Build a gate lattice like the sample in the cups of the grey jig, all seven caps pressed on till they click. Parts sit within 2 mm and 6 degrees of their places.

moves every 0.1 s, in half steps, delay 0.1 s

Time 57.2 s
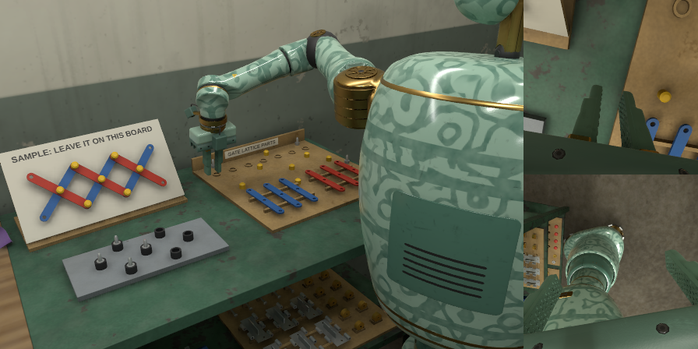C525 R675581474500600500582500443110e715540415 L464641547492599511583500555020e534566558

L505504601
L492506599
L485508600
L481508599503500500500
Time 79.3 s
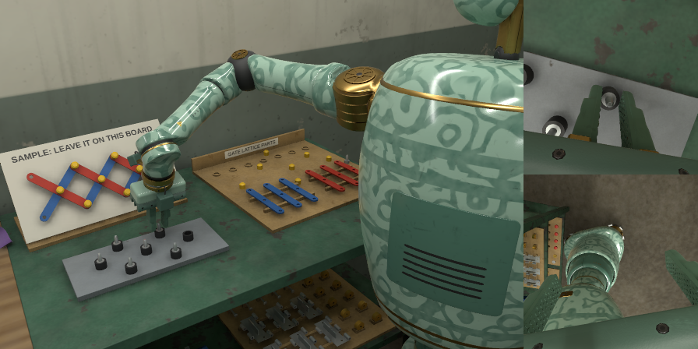C525 R675581474500600500582500443110e715540415 L435651495485596523583500555020e488571534

L521454519
L546462536
L565478551
L576492563
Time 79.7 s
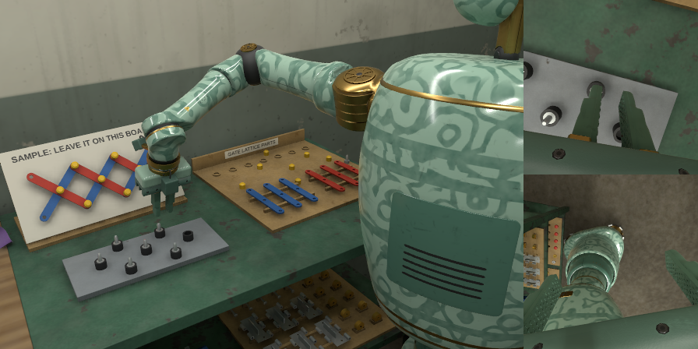C525 R675581474500600500582500443110e715540415 L440643499485596523583500556020e494568540

L582498568497500497500
L583500567
L585500566496500496500
L583500564496502496500
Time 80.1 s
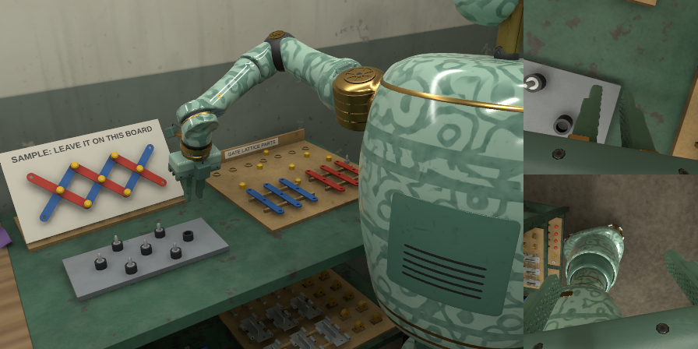C525 R675581474500600500582500443110e715540415 L457642513485596522583500556020e511564551

L583500564494502494500
L583500564494500494500
L582500563494500494500
L582500563493500496500
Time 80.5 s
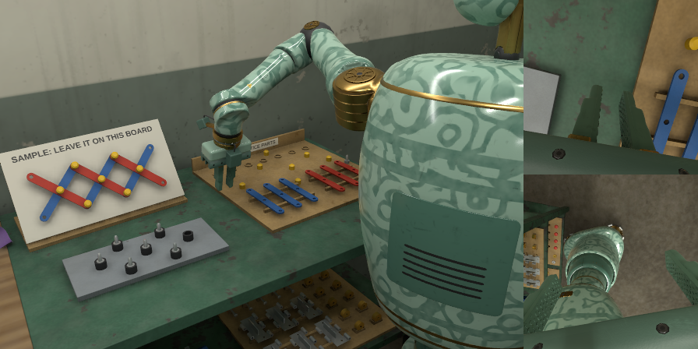C525 R675581474500600500582500443110e715540415 L476642528488598518583500556020e539559558

L582498563493500496500
L582498566493500496500
L582498566493502493500
L582498563493502493500
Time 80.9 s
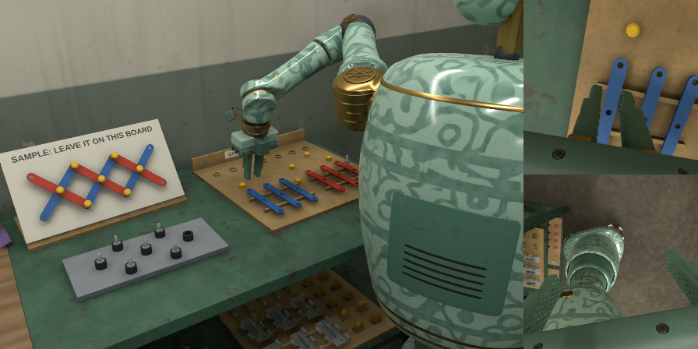C525 R675581474500600500582500443110e715540415 L491642540491599513583500556020e558556556

L583498561493500493500
L585498563494500494500
L582498566493502496500
L581500564493500496500
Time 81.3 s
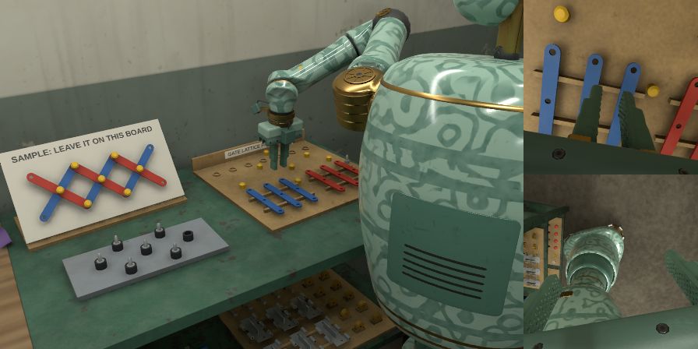C525 R675581474500600500582500443110e715540415 L509642554495600508583500555020e576553550

L583500564494500494500
L583500564494500494500
L583500564496500496500
L582502563496500496500
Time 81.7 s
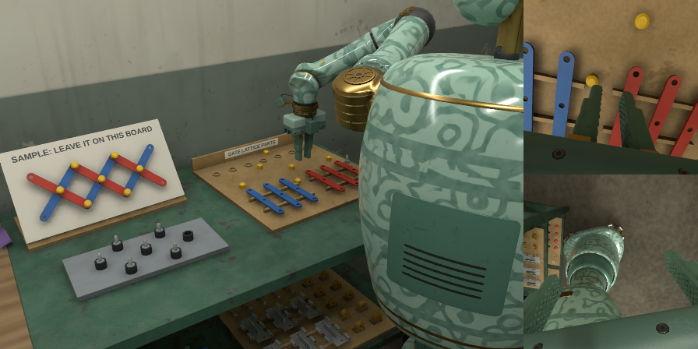C525 R675581474500600500582500443110e715540415 L526642567498600503583500555020e587552543

L582502566
L581500567
L581500567499500499500
L579504563
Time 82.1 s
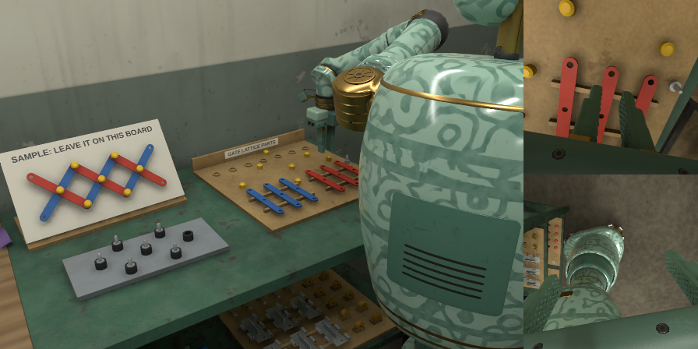C525 R675581474500600500582500443110e715540415 L543642581499600501583500555020e593553540

L574510560500500497500
L553530544
L529550525e495534513
L510550510
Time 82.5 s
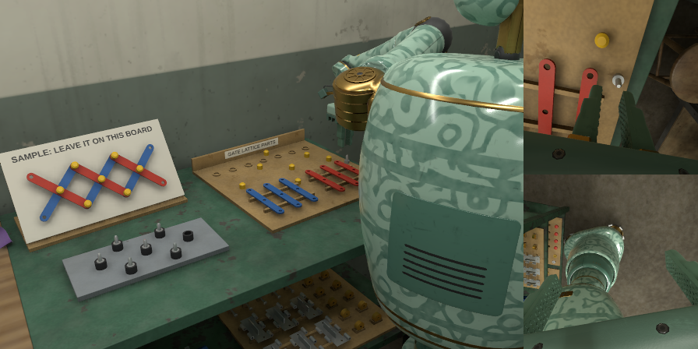C525 R675581474500600500582500443110e715540415 L558645593500600499584500555020e594558540

L500538503
L497526500
L499520499
hold
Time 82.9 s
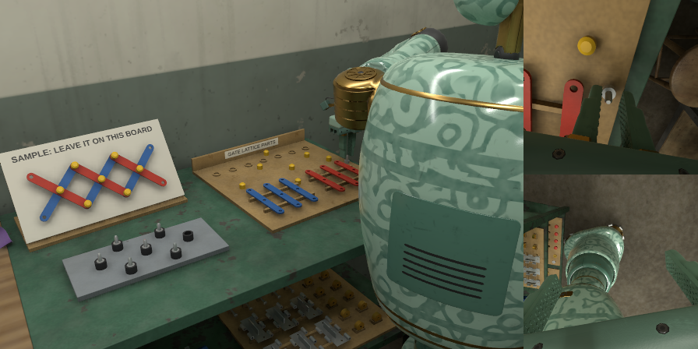C525 R675581474500600500582500443110e715540415 L559654594501600500583500555020e593564542

L499504499
hold
hold
L500498500500500500496
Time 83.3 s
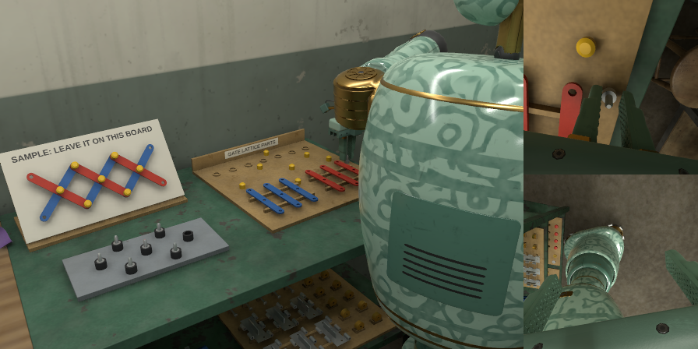C525 R675581474500600500582500443110e715540415 L559655594501600500584499555020e593565542

hold
L500498500500500500496
hold
L499500499500500500497
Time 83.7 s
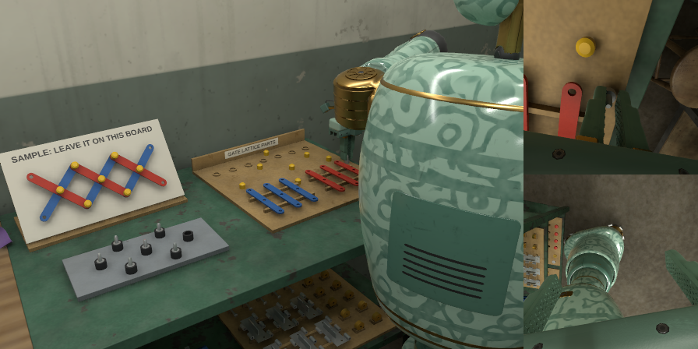C525 R675581474500600500582500443110e715540415 L559655594501600500583500555012e593565542

hold
L499500499500500500497
hold
hold
hold
